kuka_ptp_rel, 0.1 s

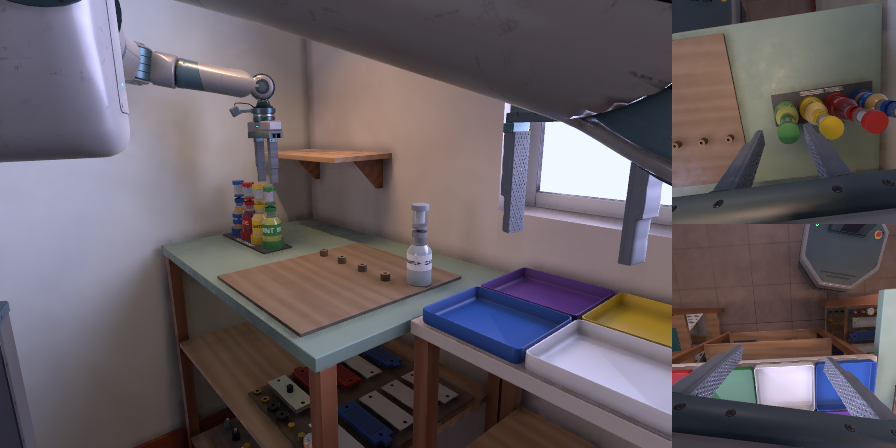R joints 55 51 -47 114 -105 111 -128, 541 -324 252, 0 0 -100, 0 100 0, 128. L joints 90 83 -100 97 89 -80 26, 488 613 221, 0 0 -100, -21 98 0, 62. Torso joints 834. Base. Camera 133 -619 374, 41 88 -23, 90 -43 -3

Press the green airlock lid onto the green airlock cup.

L: PTP_REL {A1 -0.03, A2 0.38, A3 0.55, A4 3.48, A5 -0.32, A6 -0.62, A7 3.11}
L: GRIP(68.6)
